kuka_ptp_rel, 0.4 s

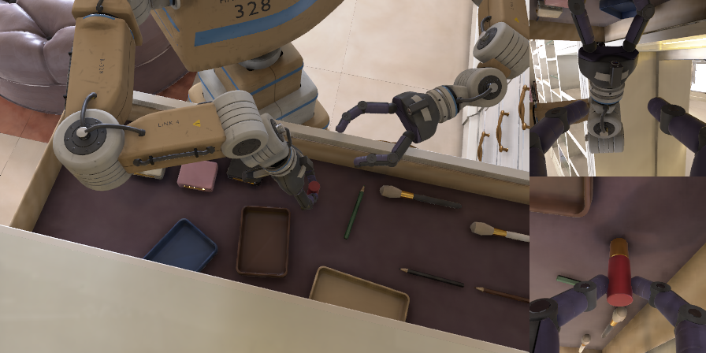R joints 94 35 -89 113 -66 -7 16, 420 -120 63, 22 38 -90, -87 50 0, 15, tips 0 -15 145, 0 17 146. L joints 74 23 -66 81 -42 34 -34, 426 -57 206, -17 -97 -18, 98 -17 0, 53, tips 0 35 146, 0 -34 146. Torso joints 384. Camera 660 -373 906, -34 20 -92, 52 85 0

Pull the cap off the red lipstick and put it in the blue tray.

R: PTP_REL {A1 2.80, A2 -0.14, A3 1.66, A4 0.50, A5 -2.28, A6 2.85, A7 1.96}
R: GRIP(0.3)
R: SET_thumb({thumb_x 0.0, thumb_y 3.8, thumb_z -3.7})
R: SET_index({index_x 0.0, index_y -5.2, index_z -6.0})
L: GRIP(53.5)
